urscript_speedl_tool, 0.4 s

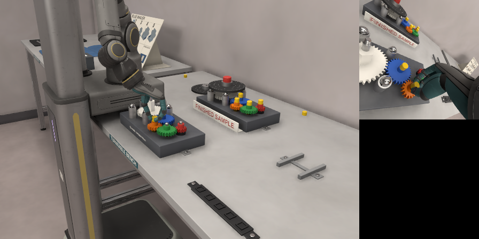R -75 372 878, 0 100 0, 100 0 -6, 6, tips 13 30 104, 20 51 105, 3 46 104. Base. Camera 457, 0 40 92, 100 0 0

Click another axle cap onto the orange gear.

speedl(in_tool([-0.001, 0.000, 0.012, 0.00, 0.00, 0.00]), a=5)
rq_move(255)
set_thumb([0.002, 0.000, -0.003])
set_index([0.000, 0.000, 0.000])
set_middle([0.000, 0.000, 0.000])
set_base([0.000, 0.000, 0.000])
